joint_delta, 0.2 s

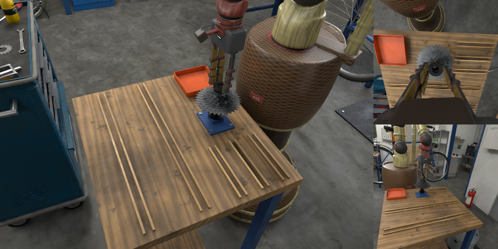R joints 1 -7 36 113 0 38 -164, 441 -4 166, 0 0 -100, 29 96 0, 41. Torso joints 255. Base. Camera 1000 391 668, -51 -48 -71, -71 71 3

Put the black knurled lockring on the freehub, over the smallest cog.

R502500500500500500500490 B500500500
